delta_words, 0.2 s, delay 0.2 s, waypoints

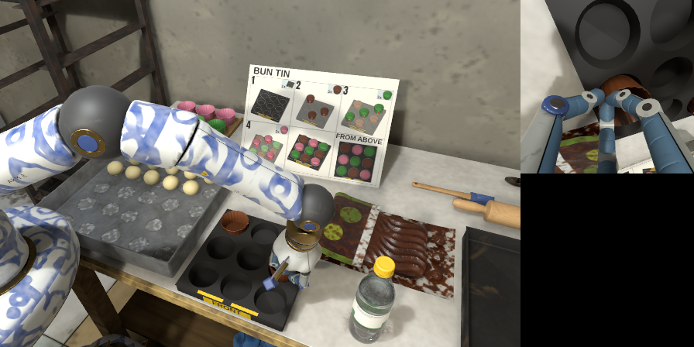R 46 653 454, -9 97 21, -39 -23 89, 1, tips 0 -12 146, 5 3 147, -6 3 146. Base. Camera 706, -2 64 77, 100 3 0

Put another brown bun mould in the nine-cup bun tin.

R down 10 away 1 tipaway 0 close 1t500506497i492495494m507497495 B500500500
